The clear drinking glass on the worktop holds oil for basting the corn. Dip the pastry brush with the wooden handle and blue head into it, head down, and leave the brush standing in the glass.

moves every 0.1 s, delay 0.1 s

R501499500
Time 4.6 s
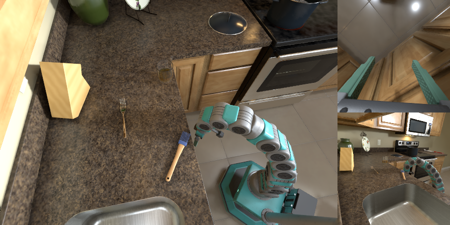C561 R537717328500600500443500418080e592653305

R502497498499502501500
R502495494498504503500
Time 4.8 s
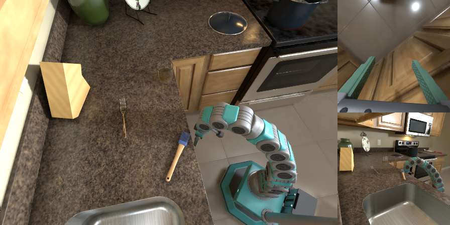C561 R537717328500600500442500418080e592653305

R503492490496506505500
R504490488495509506500
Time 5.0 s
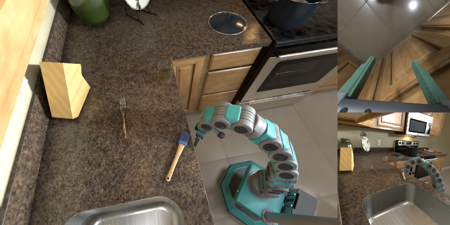C561 R538716326497600498439497421080e594653305

R504490489495510506500
R503491490496508505500
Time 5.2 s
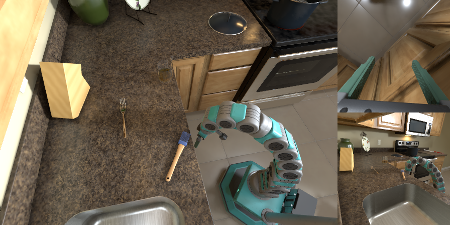C561 R538714323492600495434491426080e598651306

R502493493497504503500
hold
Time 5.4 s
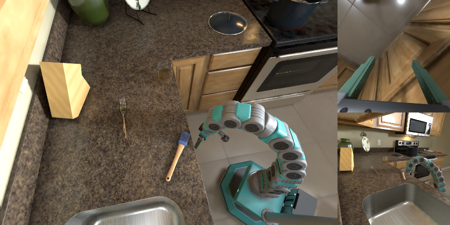C561 R539712321489599493430487429080e602650305

hold
hold
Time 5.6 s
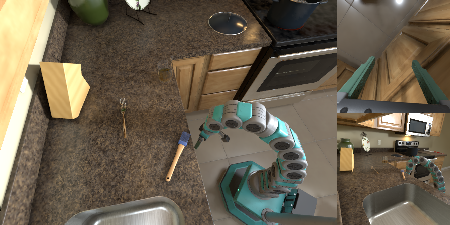C561 R538712321488599492430486430080e603650306

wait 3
R502499501500501501500
hold
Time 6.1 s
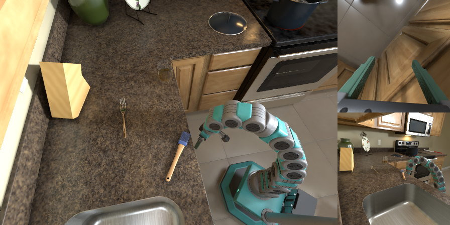C561 R538712321488599492430486430080e602650306

R502498500500500500500
hold
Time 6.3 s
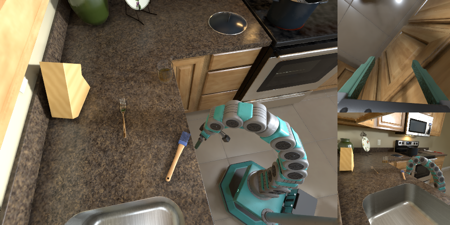C561 R539712321487599492430486430080e603650306

hold
hold
R501495501e501496501
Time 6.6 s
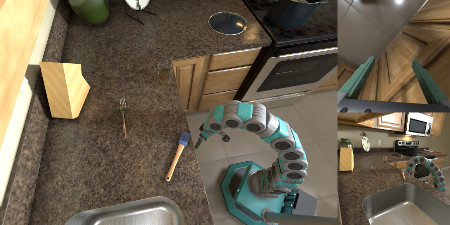C561 R539712321488599492430486430080e603650306

R501487501e501488501
R501480500e500481500
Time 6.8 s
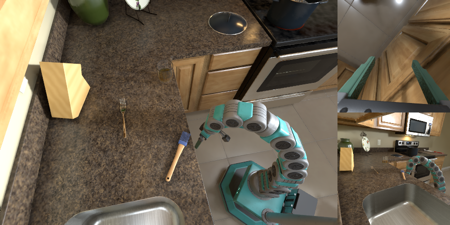C561 R539710321488599492430486430080e603649306

R501476500e499478499
R501472500e499477499
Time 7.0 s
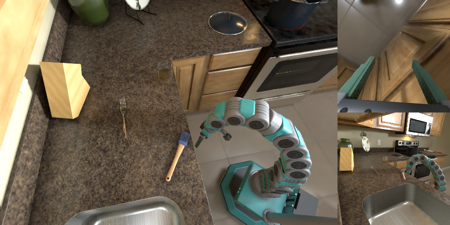C561 R539705321488599492430486430080e603645306

R501473500e499478499
R501478500e500479500
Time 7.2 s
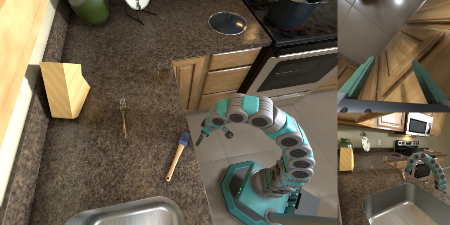C561 R539699321488599493430486430080e603640306

R501480500e501479500
R502478500e501479500
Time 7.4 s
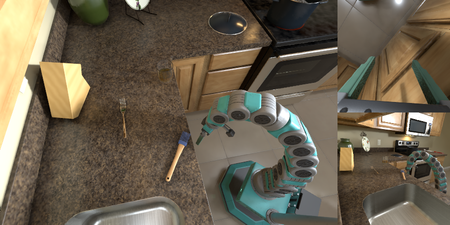C561 R539694321488599492430486430080e603635306

R502478501e500480500
R501480501e500481500
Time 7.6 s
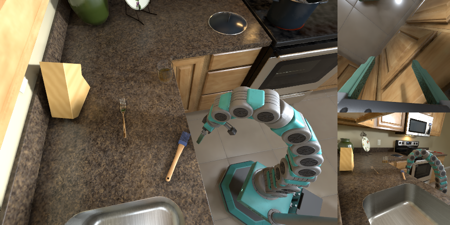C561 R539690321488599492430486430080e603630306

R501484500e501481501
R501490500e502486501
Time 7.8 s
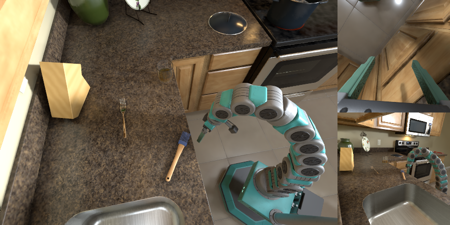C561 R539686321488599493430486430080e603626305

hold
hold
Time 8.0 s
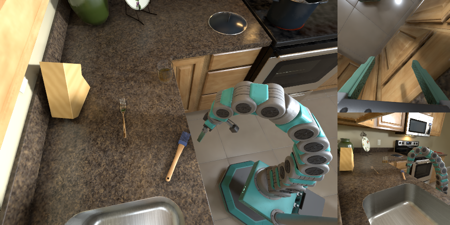C561 R539684321488599492430486430080e603623306

hold
hold
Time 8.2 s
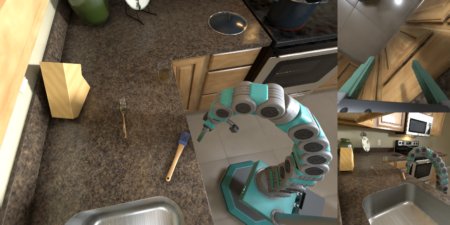C561 R539684321488599492430486430080e603623306

hold
R503494495498504503500
R503488488495508505492
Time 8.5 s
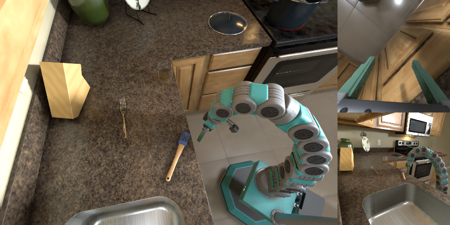C561 R539684321488599492430486430080e603623306

R504480483492513506500
R503475478489517507484
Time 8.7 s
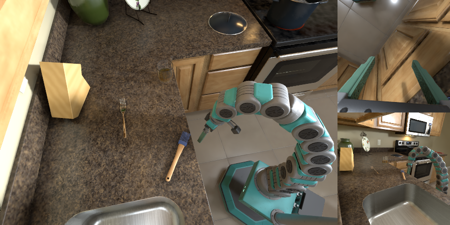C561 R539682318484598490426481435080e607622306

R503469474487519507500
R500466472486520506476
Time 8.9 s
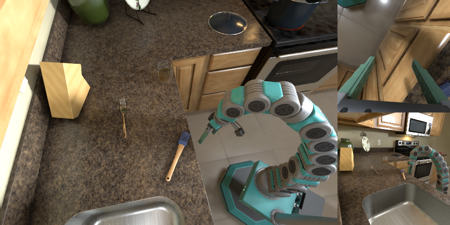C561 R539677313477596485420472447080e612620305

R494467471485521504500
R488469471484521502486
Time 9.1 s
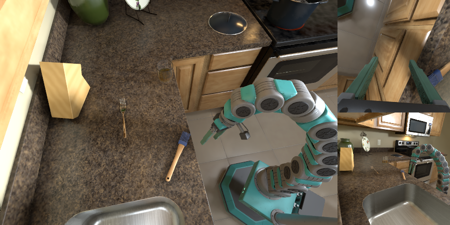C561 R539669307469593480415464463062e616618304

R480473470484520501500
R472478470484520500492
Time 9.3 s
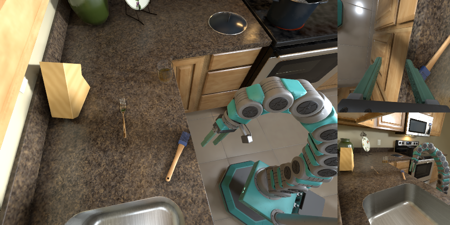C561 R536663301464590475411459482048e617617303

R467482470483520498500
R464485470483520496500
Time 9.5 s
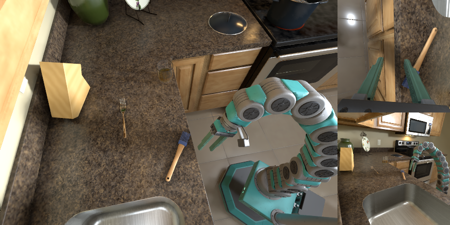C561 R530658294459587471409458500041e613617301

R461490470484520495500
R458498471485519493500
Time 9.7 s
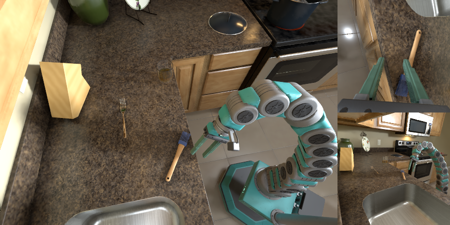C561 R522654288457584466410462519040e606618300

R461504475487516492500
R466509481489512491500
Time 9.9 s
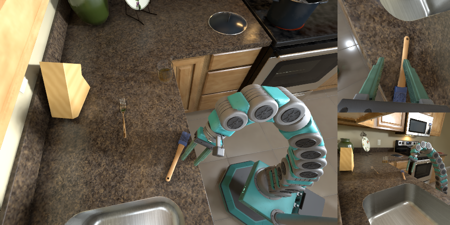C561 R512653282457582463412470536040e597620298

R475509487492508493500
R483511492495505495500
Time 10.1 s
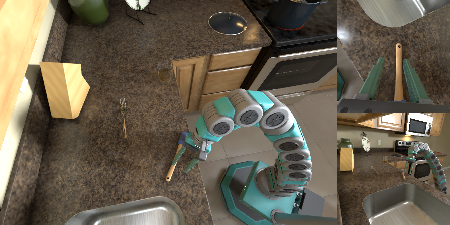C561 R504655277459582460414480547040e587624298

R493506496498503498500
R498502499499501499500
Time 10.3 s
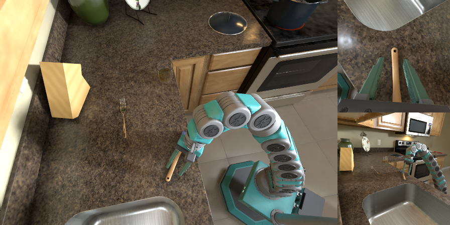C561 R500658276461582459415485551040e581627298

hold
hold
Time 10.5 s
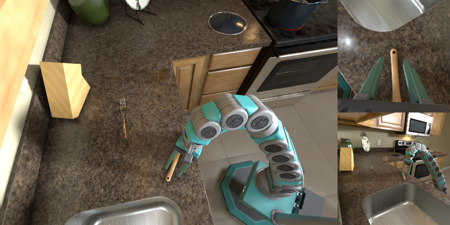C561 R500658275461582459416486552040e580627298

R498501499497500500500
R496504497495500499500
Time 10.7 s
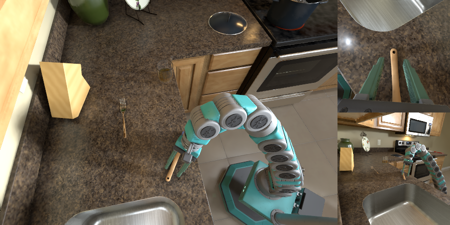C561 R499658275461582458416487552040e580628298

R495508496494499498500
R496508496494499498500
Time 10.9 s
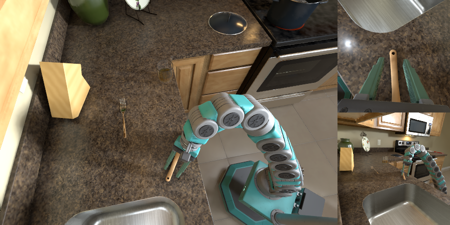C561 R498659275462581455416489553040e579629299

R498507497496500498500
R500505498498500499500
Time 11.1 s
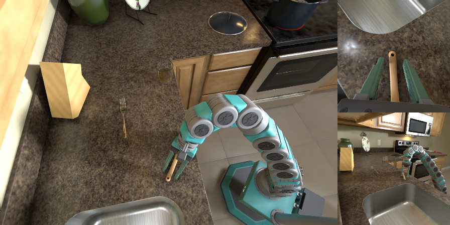C561 R497661274463580452415492552040e577631300

R501503499
hold
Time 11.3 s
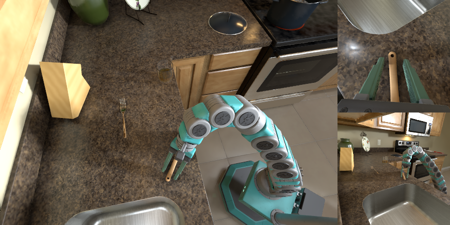C561 R496663273464579450415495552040e576631301

hold
R501499500500500500490
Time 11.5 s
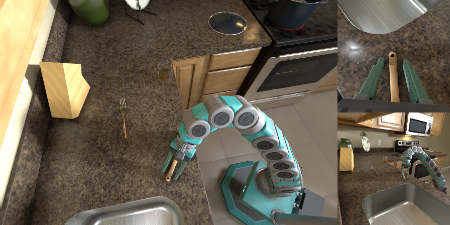C561 R496664273464579450415495552040e577631301

hold
hold
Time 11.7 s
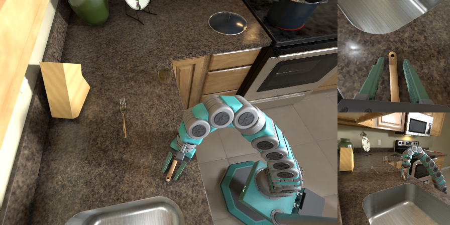C561 R496664273464579450415495552040e577631301

hold
hold
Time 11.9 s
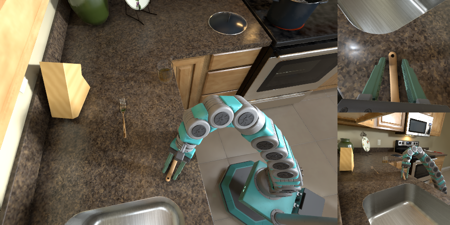C561 R496664273464579450415495552031e576631301

hold
R502499501500500501470
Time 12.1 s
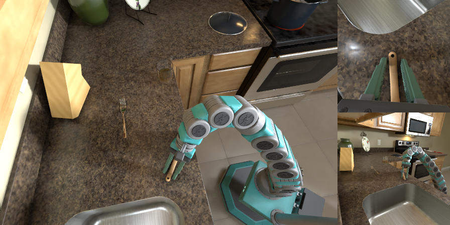C561 R496664273464579450415495552030e576631301

hold
R501498501500500500500
